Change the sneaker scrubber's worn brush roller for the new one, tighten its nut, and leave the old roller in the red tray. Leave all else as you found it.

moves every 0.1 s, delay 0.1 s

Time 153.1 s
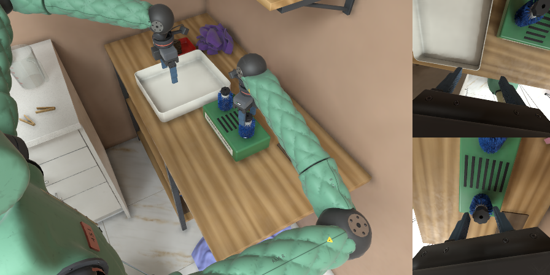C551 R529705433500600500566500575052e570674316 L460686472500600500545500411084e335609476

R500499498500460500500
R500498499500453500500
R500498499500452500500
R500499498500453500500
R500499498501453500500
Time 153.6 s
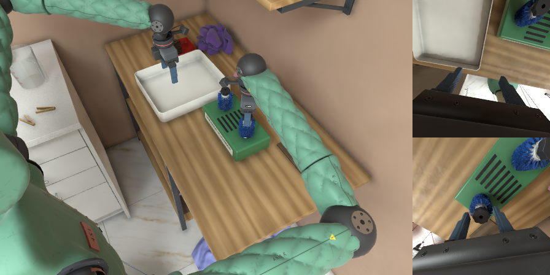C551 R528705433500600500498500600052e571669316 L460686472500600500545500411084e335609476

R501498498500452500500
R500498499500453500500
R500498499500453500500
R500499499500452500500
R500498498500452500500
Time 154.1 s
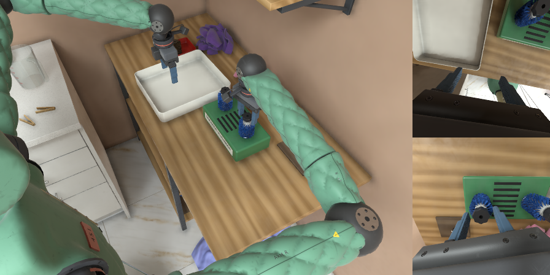C551 R528705433500600500423500563052e573664315 L460686472500600500545500411084e335609476

R499498498500453501500
R499498498500452501500
R500499499500453500500
R500498499500453500500
R500498499500452500500
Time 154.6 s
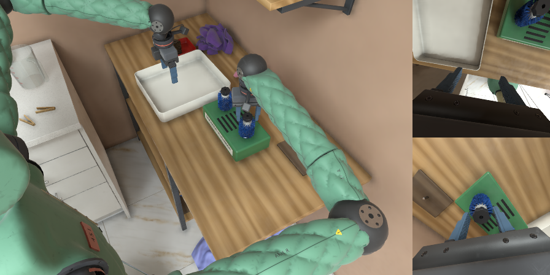C551 R528705433500600499402500482052e573661315 L460686472500600500545500411084e335609476

R499499499500453500500
R499499498500458500500
R500498498500474500500
hold
hold
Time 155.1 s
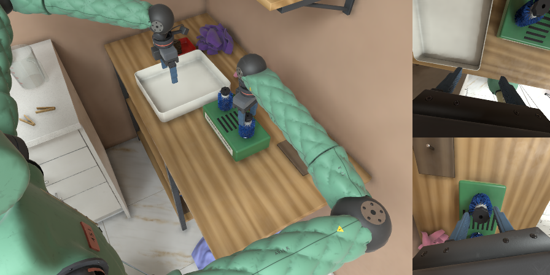C551 R528705433501600499433500426052e574659315 L460686472500600500545500411084e335609476

hold
hold
R500498499501500500497
hold
hold
R500499498500500500497
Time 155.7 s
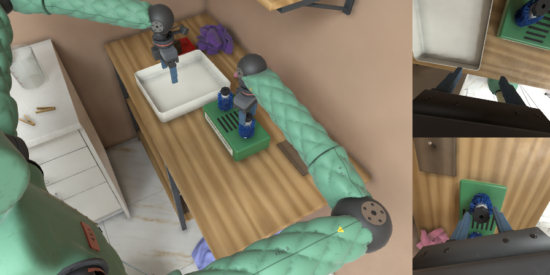C551 R528704433501600500434500425049e574659315 L460686472500600500545500411084e335609476

hold
R500499499500500500497
hold
R499498499500500500497
hold
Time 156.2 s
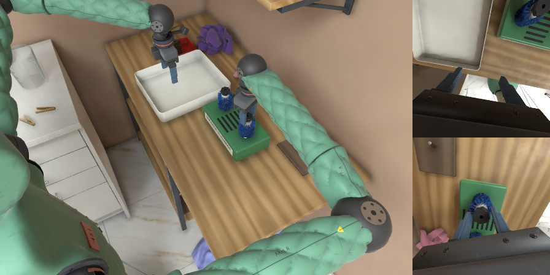C551 R528705433501600500434500425040e574659315 L460686472500600500545500411084e335609476

R500498498500500500497
hold
R500498498500500500497
hold
R500499499500500500497
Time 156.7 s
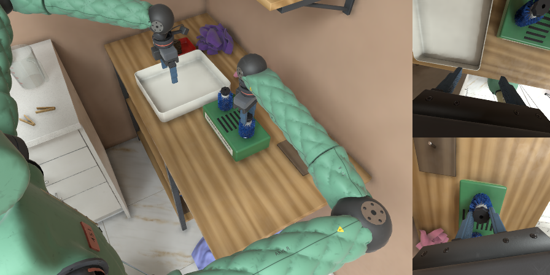C551 R528705433501600499434500425035e574659315 L460686472500600500545500411084e335609476

hold
R500499499500500500497
R500499499500500500497
hold
R500498499500500500497
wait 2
R500498499501504500500
R500498499501518500500
R500498498500533500500
R500498499500540500500
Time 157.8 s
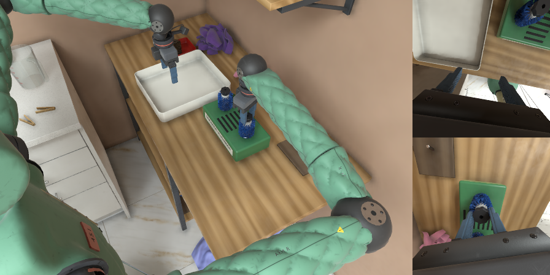C551 R528705433500600499422500437034e573659315 L460686472500600500545500411084e335609476

R499498498500542500500
R499498498501542500500
R499498498501541500500
R500498499500541500500
R500498499500541500500
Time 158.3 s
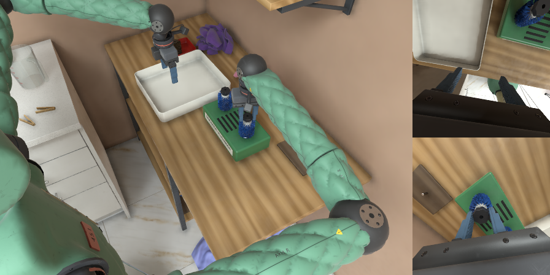C551 R528705433500600500400500507034e573662315 L460686472500600500545500411084e335609476

R500498499500541500500
R500498498500541500500
R500498498501540500500
R500498498501541500500
R500498498500542500500
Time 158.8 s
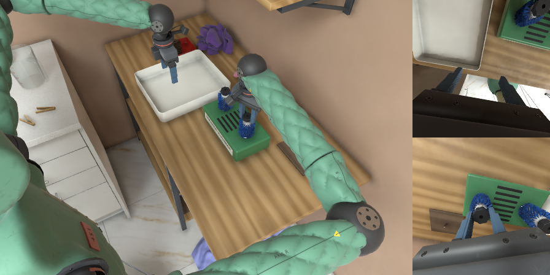C551 R528705433500600500426500568034e572665315 L460686472500600500545500411084e335609476

R500498498500542500500
R500498498500540500500
R500498498500540500500
R500498499500541500500
R500498499500542500500
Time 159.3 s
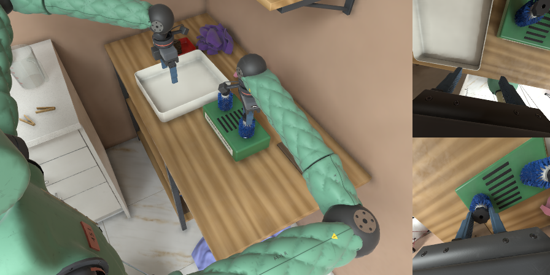C551 R529705433500600500492500600034e572669315 L460686472500600500545500411084e335609476

R500498499500542500500
R500498499501541500500
R500498499501537500500
R500498499500523500500
R500498499500509500500
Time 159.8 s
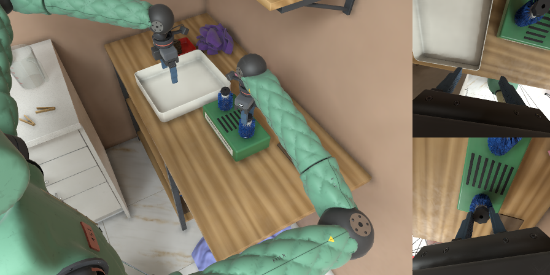C551 R529705433500600500564500577034e570673316 L460686472500600500545500411084e335609476

hold
hold
R500499498500500500518
hold
hold
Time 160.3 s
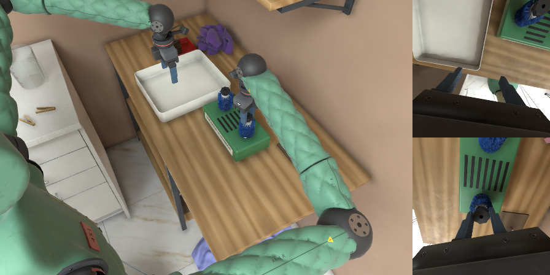C551 R529705433500600500567500574051e570674316 L460686472500600500545500411084e335609476

R500498499
hold
hold
hold
R499499498500488500500
R499499498500469500500
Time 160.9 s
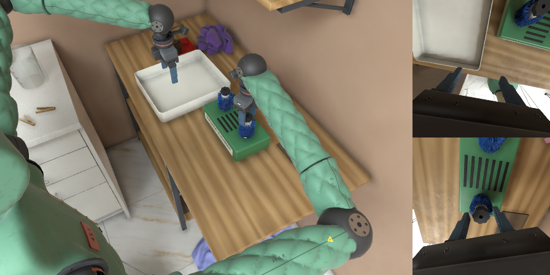C551 R529705433500600500566500575052e570673316 L460686472500600500545500411084e335609476

R500498498500457500500
R501498499500453500500
R500499499500452500500
R500498499500452500500
R500498498500453500500
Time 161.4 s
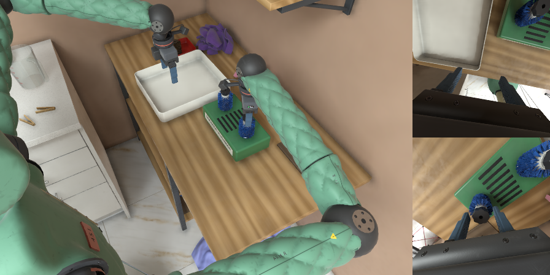C551 R528705434500600500484500599052e571668316 L460686472500600500545500411084e335609476

R501498498500453500500
R500498498500453501500
R500498499500453501500
R500499499501453500500
R500499499501453500500
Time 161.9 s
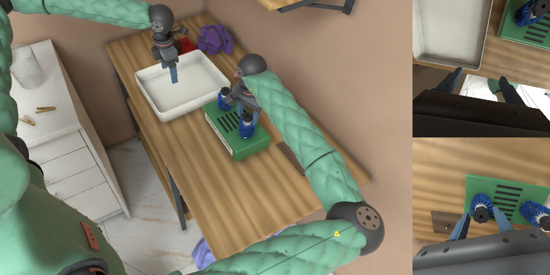C551 R528705433500600499419500559052e572665315 L460686472500600500545500411084e335609476

R499498498500453500500
R499498498500454500500
R499498498500453500500
R500498499500452500500
R500498499500453500500
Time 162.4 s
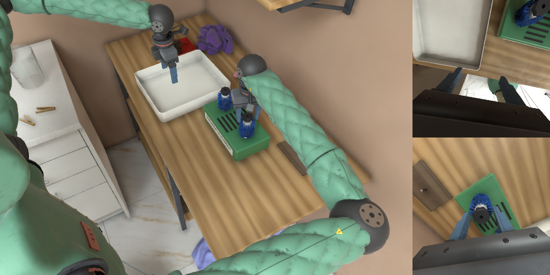C551 R528705433500600499403500478052e573661315 L460686472500600500545500411084e335609476

R500499499500453500500
R500499498500462500500
R500498498500479500500
hold
hold
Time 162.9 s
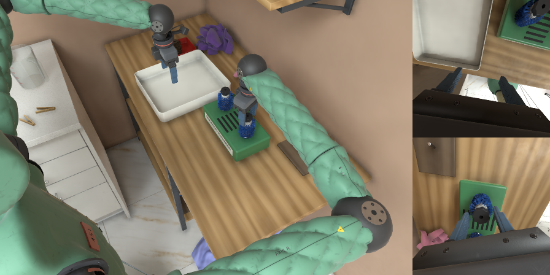C551 R528705433501600499433500426052e574658315 L460686472500600500545500411084e335609476

hold
hold
R500499499500500500497
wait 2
R499498498500500500497
hold
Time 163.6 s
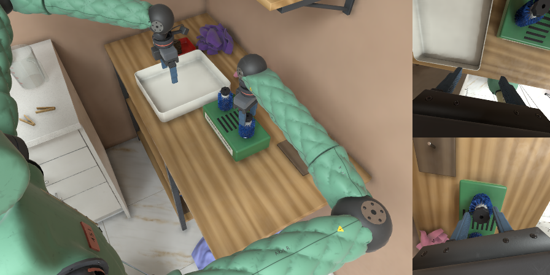C551 R528705433501600499433500426046e574658315 L460686472500600500545500411084e335609476

R500498499501500500497
hold
R500498499500500500497
hold
R500499498500500500497
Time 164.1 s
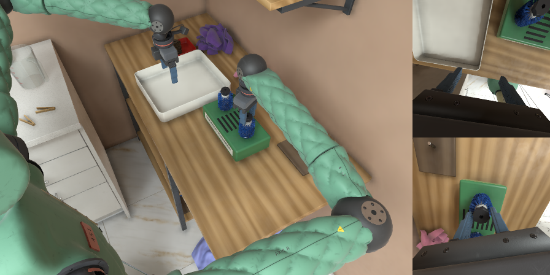C551 R528705433501600499433500426040e574658315 L460686472500600500545500411084e335609476

R500499498
R500498498500500500497
hold
R500498499500500500497
hold
R500498499501500500497
R500498499501500500497
